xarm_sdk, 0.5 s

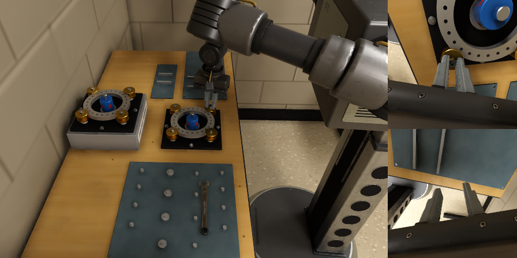R 409 -383 159, 0 0 -100, 50 -87 0, 36. L 420 -98 56, 0 0 -100, 96 -28 0, 12. Base. Camera 399 752 727, 7 -73 -68, -100 -10 0
right.set_servo_cartesian([409.4, -382.6, 158.9, -179.7, -0.1, 29.8])
right.set_gripper_position(275)
left.set_servo_cartesian([420.2, -97.6, 56.5, 179.8, -0.1, 73.5])
left.set_gripper_position(94)
base.move(0.0, 0.0, 0.0)

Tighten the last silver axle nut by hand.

right.set_servo_cartesian([409.4, -382.7, 159.4, -179.8, -0.1, 29.8])
left.set_servo_cartesian([420.4, -97.8, 57.2, 179.9, -0.1, 22.1])
left.set_gripper_position(1)
